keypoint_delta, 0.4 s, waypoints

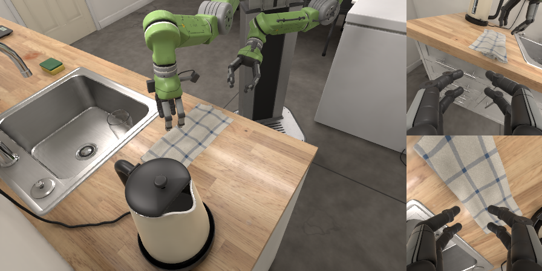R -143 522 547, -9 99 -12, 38 -8 -92, 49, tips 18 -33 147, 18 32 146, -18 33 146, -18 -33 147. L 83 579 762, -39 46 -80, -92 -23 32, 39, tips 18 28 147, 18 -28 147, -18 -28 147, -18 28 147. Camera 1511, -6 74 67, 100 9 0

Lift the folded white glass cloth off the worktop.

R553505528540499527473503508t500500500i500501500m500500500r500500500 L535530485504489489498536526t500500500i500500500m500500500r500500500
